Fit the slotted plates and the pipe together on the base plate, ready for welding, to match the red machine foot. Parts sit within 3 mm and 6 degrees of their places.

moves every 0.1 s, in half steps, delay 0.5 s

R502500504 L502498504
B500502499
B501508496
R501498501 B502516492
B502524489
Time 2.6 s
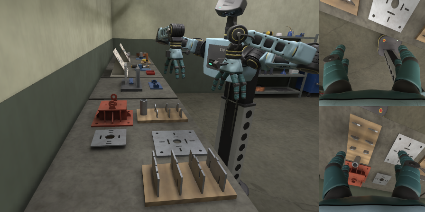C520 R520554524500600500545500411112t519434631i519566631m481566631r481434631e505509599 L570555450500600500456500590112t519566631i519434631m481434631r481566631e643520444

B503531486
B504537482
L503500497 B505543479
B505549477
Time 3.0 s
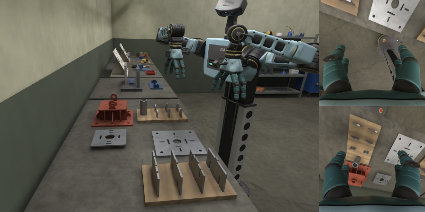C520 R520554524500600500544500410112t519434631i519566631m481566631r481434631e506509598 L569555449500600500456500590112t519566631i519434631m481434631r481566631e643520442

B506553475
L503500500 B507555473
B507557472
B506559472
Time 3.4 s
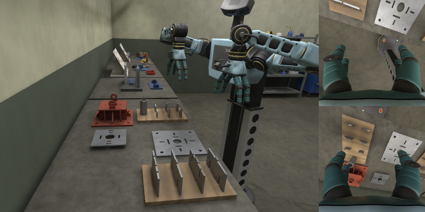C520 R523554514500600500540500408112t519434631i519566631m481566631r481434631e512509590 L569555437500600500461500592112t519566631i519434631m481434631r481566631e642520429

B506559472
B507557473
B507555474
B506552475
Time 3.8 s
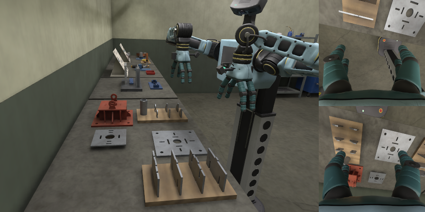C520 R527554498500600500532501405112t519434631i519566631m481566631r481434631e521509576 L566555418500600500468500595112t519566631i519434631m481434631r481566631e639520405

B505548477
B504543480
B504537483
B503530485
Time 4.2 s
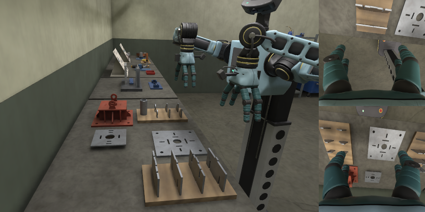C520 R529554481500600501524501403112t519434631i519566631m481566631r481434631e531509559 L562555398500600500476500597112t519566631i519434631m481434631r481566631e633520379

B502522489
B502515493
B501507497
hold
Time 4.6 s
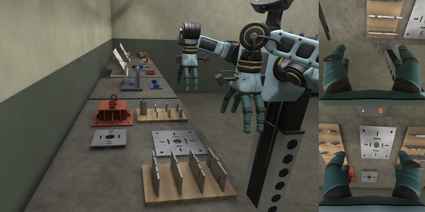C520 R530554467500600501517501402112t519434631i519566631m481566631r481434631e537509545 L557555382500600500483500599112t519566631i519434631m481434631r481566631e626520357

hold
hold
hold
hold
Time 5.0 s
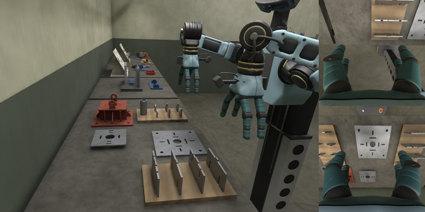C520 R530554461500600501515501401112t519434631i519566631m481566631r481434631e540509538 L555555375500600500486500599112t519566631i519434631m481434631r481566631e623520347

hold
hold
hold
R504504511500504500500t500508500i500492500m500492500r500508500 L496502505500504500500t500492500i500508500m500508500r500492500
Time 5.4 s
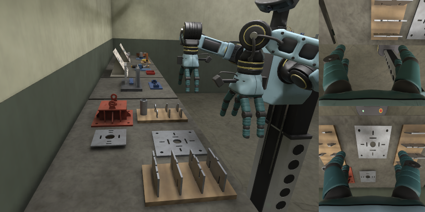C520 R530554462500600500515500401112t519434631i519566631m481566631r481434631e540509537 L555555376500600500486500599112t519566631i519434631m481434631r481566631e623520347

R503510517498510499500t500512500i500488500m500488500r500512500 L489508506498510499500t500488500i500512500m500512500r500488500
R502514525498516499500t500511500i500489500m500489500r500511500 L486510507498514499500t500489500i500512500m500512500r500488500
R501518531496520500500t500511499i500490499m500490499r500510499 L482512509497516501500t500489500i500511500m500511500r500489500
R505524542496526500500t500511500i500489500m500489500r500511500 L473516512497524501500t500489500i500511500m500511500r500489500
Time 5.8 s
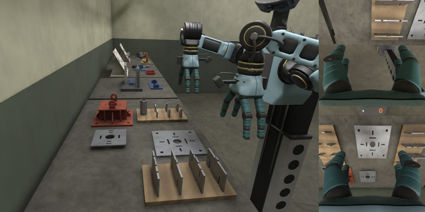C520 R530554462500600501515501401112t519434631i519566631m481566631r481434631e540509537 L555555376500600500486500599112t519566631i519434631m481434631r481566631e623520347

R506530554496532498500t500511500i500489500m500489500r500511500 L465524514496532500500t500489500i500511500m500511500r500489500
R505536560495536497500t500512500i500488500m500488500r500512500 L457528516494536499500t500489500i500511500m500511500r500489500
R504538563495540497500t500512500i500489500m500489500r500511500 L453530516494540499500t500489500i500511500m500511500r500489500
R504542568495544497500t500512500i500489500m500489500r500511500 L449532516494542499500t500489500i500511500m500511500r500489500
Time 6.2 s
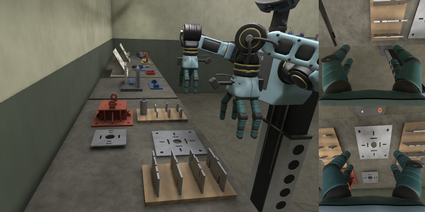C520 R530556464500600500508500400092t519446631i519555632m481555632r481445632e540510540 L552557376501600500492500600092t519554631i519446631m481446631r481554631e621519347

R505542571495544496500t500512500i500488500m500488500r500512500 L446534517494546499500t500488500i500511500m500511500r500489500
R507544571494546495500t500512500i500488500m500488500r500512500e532522574 L445536519495548497500t500488500i500512500m500512500r500488500
R506544573494546495500t500505500i500488500m500488500r500512500e537520572 L442536520495548497500t500494500i500512500m500512500r500488500
R504544572494546495500t500504500i500494500m500494500r500506500e541520572 L442536520495548497500t500494500i500506500m500506500r500494500e436482528
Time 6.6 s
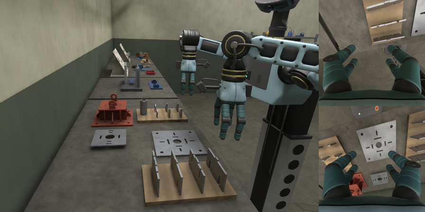C520 R531562473500600496488496401065t519461631i519542631m481542631r481458631e541513549 L546561378501600497511503599066t519540631i519458631m481458631r481542631e615515348

R505544571494546493500i500498499m500498499r500502499 L442536520495548497500t500499499i500503499m500503499r500497499e435486531
R505544571494546493500t500507499i500494498m500494498r500506498 L443538518495548497500t500493498i500507498m500507498r500493498e437492532
R507544571494544493500t500501500i500499500m500499500r500501500 L441538517495548497500t500499500i500502500m500502500r500498500e437496535
R507544571494544493500t500503499i500494499m500494499r500506499 L441538517495548496500t500496499i500507498m500507498r500493498
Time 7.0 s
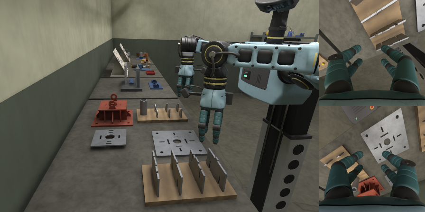C520 R531569485500600492461493408037t519475631i519529632m481529632r481471632e546517563 L536568381502600493538506592039t519526632i519471632m481471632r481529632e605511351

R505544571494546493500t500498501i500500501m500500501r500500501 L441536517495548496500t500502501i500499501m500499501r500501501
R505544571495546491500t500498500 L442536520495548496500
R505544571495546491500 L443536518495548496500i500498501m500498501r500502501
R506542569495544491500i500501500m500501500r500499500 L446534517494546495500
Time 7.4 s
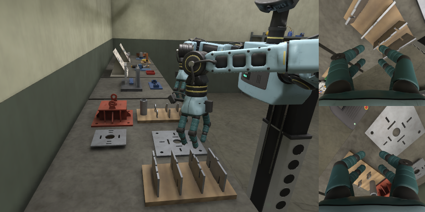C520 R532578498501599488436491424026t519480631i519522630m481522630r481478630e554521576 L525575384503599489564507577027t519521630i519478631m481478631r481522631e593508356

R505540566497542492500 L449532514494542495500
R506538562497540492500 L451532515496540494500
R506536558497538492500 L454530514496538494500
R504530548496530494500 L464524510497532497500
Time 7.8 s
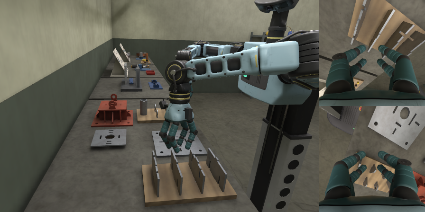C520 R532586511502599483417493445027t519478631i519521631m481521631r481479631e565525587 L514582387503599485584506555027t519522631i519479631m481479631r481521631e582509363

R502524538498524495500 L474516508497524497500
R503518528498518495500 L482512505498518499500
R505514522500514496500 L485510504498514499500
R505508513501510498500
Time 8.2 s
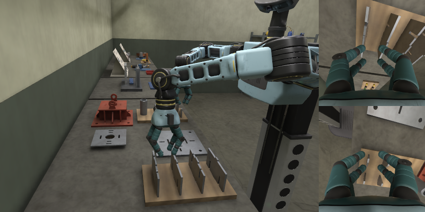C520 R533593522503598480405496469028t519478631i519522631m481522631r481478631e576528593 L505588389503598482595502531028t519522631i519478631m481478631r481522631e573513371

L497502501500504500500
hold
hold
hold
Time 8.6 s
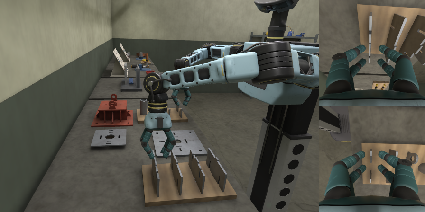C520 R533598529503597478401499483028t519478631i519522631m481522631r481478631e582529596 L500591391503598480599500516028t519522631i519478631m481478631r481522631e568516376

hold
hold
L503498497
R503498499
hold
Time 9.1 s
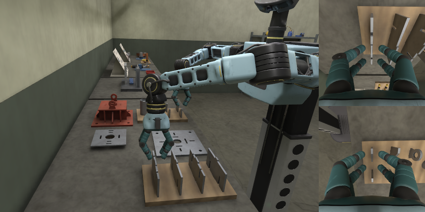C520 R533598530503598478401500487028t519478631i519522631m481522631r481478631e584529597 L499592391503598479599500514028t519522631i519478631m481478631r481522631e567517377

hold
R502522496t500505500i500495500m500495500r500505500
R502546496498498499500
R502562496t500505500i500495500m500495500r500505500
R502564496t500505500i500495500m500495500r500505500
R503552497t500505500i500495500m500495500r500505500
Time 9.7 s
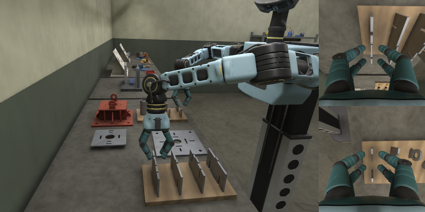C520 R533598530503598478401500487028t519478631i519522631m481522631r481478631e584529597 L499592391503598479599500514028t519522631i519478631m481478631r481522631e567517377

R503536499t500505500i500495500m500495500r500505500
Rt500505500i500495500m500495500r500505500
Rt500505500i500495500m500495500r500505500
R503500499t500505500i500495500m500495500r500505500
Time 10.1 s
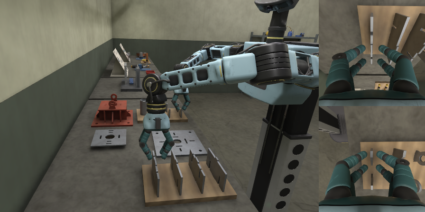C520 R533607530504597477401501486018t519483631i519517631m481517631r481483631e582530596 L499592391503598479599500514028t519522631i519478631m481478631r481522631e567517377

Rt500503500i500495500m500495500r500505500
Rt500504498i500494497m500494497r500506497
Rt500512493i500481490m500481490r500518490
Rt500520488i500471481m500471481r500529481
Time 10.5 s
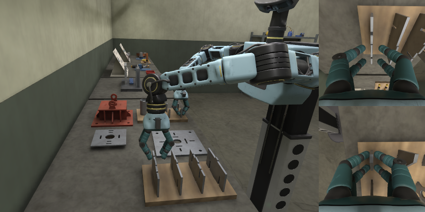C520 R533613530504597477401501486006t519489631i519512631m481512631r481488631e580532595 L499592391503598479599500514028t519522631i519478631m481478631r481522631e567517377

Rt500521487i500468478m500468478r500531478
R503492499m500469479r500530480
R501484498t500520489i500469479
R500468496r500530480
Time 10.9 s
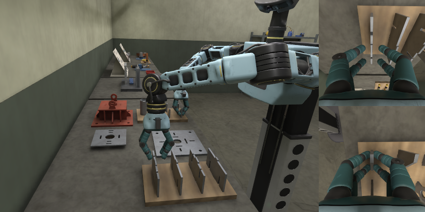C520 R533613530504597477401500486002t519491631i519509631m481509631r481491631e580532595 L499592391503598479599500514028t519522631i519478631m481478631r481522631e567517377

R499452488
R495448467
R489454442e454490481
R481476412 Le497492507
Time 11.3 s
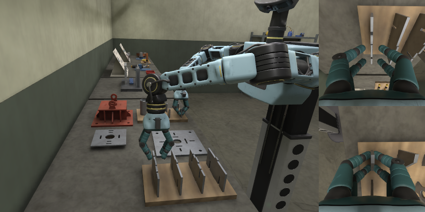C520 R533612530504597477401500486000t519493630i519508631m481508631r481492630e580532595 L499592391503598479599500514028t519522631i519478631m481478631r481522631e567517377

R474494389500502500500
R472506375
R472510370
R472514370
